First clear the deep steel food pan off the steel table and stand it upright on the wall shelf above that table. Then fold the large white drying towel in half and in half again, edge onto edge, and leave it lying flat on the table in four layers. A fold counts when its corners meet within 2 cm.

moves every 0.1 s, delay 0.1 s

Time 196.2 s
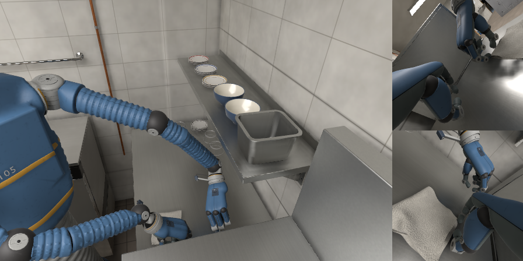C535 R475789413499599489597504523013t530547676i531603679m511570619r481564606e365676346 L532778429532587462522532592005t530447676i532402679m511430619r482436606e453648473

R498492498
R500489497 L497496500
R502487494i500500499
R504486490
R506487487
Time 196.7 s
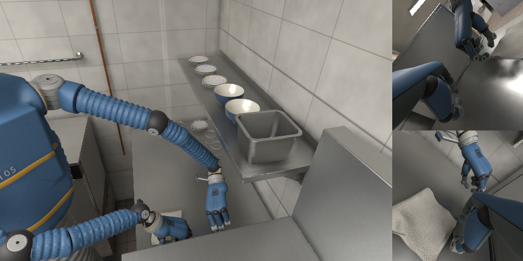C535 R476786411499599489597503523013t530547676i531603679m511570619r481564606e366674344 L532778429532587462522532592005t530447676i532402679m511430619r482436606e453648472

R507489487
R505492491
hold
hold
hold
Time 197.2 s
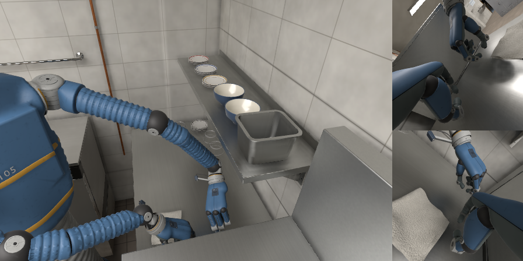C535 R479783407498599489597504523013t530547676i531603678m511570619r481564606e367672342 L532778429532587462522532592005t530447676i532402679m511430619r482436606e453648473

hold
hold
R497498499
hold
hold
hold
